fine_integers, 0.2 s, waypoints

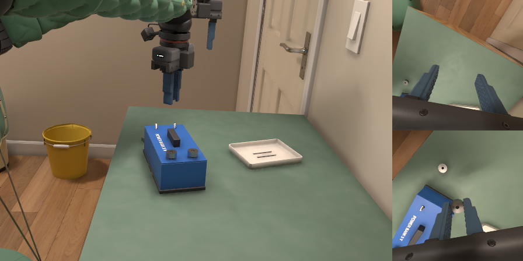R 643 -197 118, 0 0 -100, 53 85 0, 20. L 716 19 203, -1 0 -100, 98 20 -1, 60. Camera 598 -1126 416, 11 92 -38, 99 -9 7
64281,-19672,11835,-8702,-30156,-54,1995,71636,1909,20300,-19875,-24263,41,6015

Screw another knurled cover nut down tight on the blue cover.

64334,-20647,12167,-6236,-30737,-59,1452,71618,1944,20278,-19874,-24264,42,6015
